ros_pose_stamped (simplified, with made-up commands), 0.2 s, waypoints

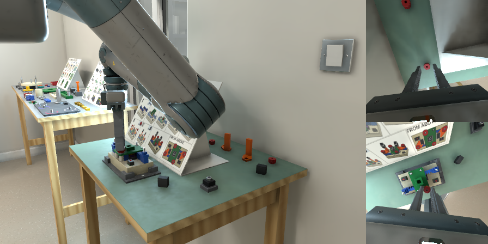R 297 -36 88, -1 0 -100, -45 -89 0, 24. L 670 205 43, 0 0 -100, -100 7 0, 40. Base. Camera -1 -802 367, 55 80 -25, 83 -56 0
right_pose: {position: {x: 0.2970, y: -0.0357, z: 0.0884}, orientation: {x: 0.973, y: -0.230, z: -0.003, w: 0.001}}
right_gripper: {position: 0.0236}
left_pose: {position: {x: 0.6698, y: 0.2053, z: 0.0426}, orientation: {x: 0.682, y: -0.732, z: -0.002, w: 0.001}}
left_gripper: {position: 0.0400}
base: {forward: 0.0000, left: 0.0000, turn_left: 0.000}

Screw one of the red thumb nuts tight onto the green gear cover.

right_pose: {position: {x: 0.2970, y: -0.0362, z: 0.0887}, orientation: {x: 0.988, y: -0.155, z: 0.000, w: 0.003}}
right_gripper: {position: 0.0336}
left_pose: {position: {x: 0.6699, y: 0.2053, z: 0.0426}, orientation: {x: 0.682, y: -0.731, z: -0.002, w: 0.001}}
base: {forward: 0.0001, left: -0.0001, turn_left: 0.000}
